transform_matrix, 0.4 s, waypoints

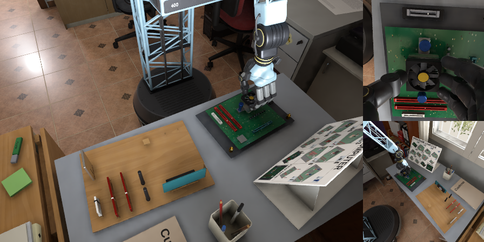R 666 43 827, 1 0 -100, 100 8 1, 52, tips 0 -39 176, 30 36 178, 0 37 178, -30 36 178. Camera 1146 -508 1552, -55 27 -79, 45 89 -1
matrix: -0.080 0.997 0.008 0.666 0.997 0.080 0.004 0.043 0.003 0.008 -1.000 0.827; gripper: 0.052; thumb: 0.000 -0.039 0.176; index: 0.030 0.036 0.178; middle: 0.000 0.037 0.178; ring: -0.030 0.036 0.178

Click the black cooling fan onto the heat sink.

matrix: -0.081 0.997 0.008 0.666 0.997 0.081 0.004 0.043 0.004 0.009 -1.000 0.817; gripper: 0.037; thumb: 0.000 -0.014 0.169; index: 0.030 0.023 0.175; middle: 0.000 0.023 0.175; ring: -0.030 0.023 0.175
